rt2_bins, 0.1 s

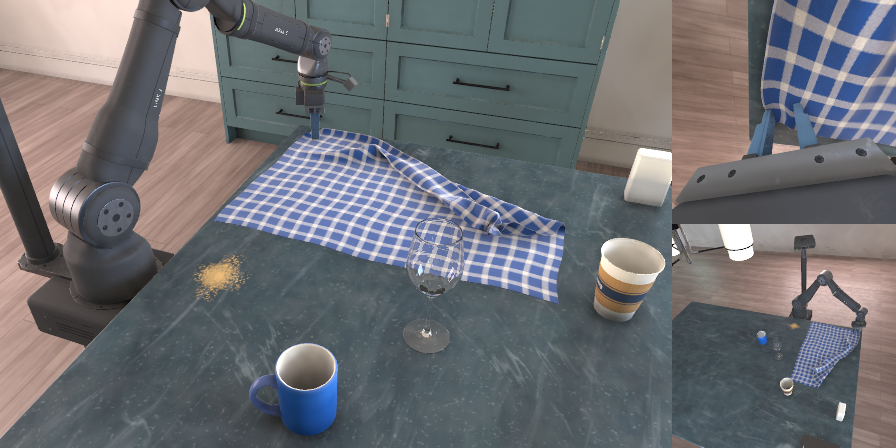R 203 569 14, 0 0 -100, 40 -92 0, 29. Camera 722 -646 675, -29 76 -58, 94 35 -1

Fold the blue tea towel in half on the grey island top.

0 129 127 128 129 128 128 206
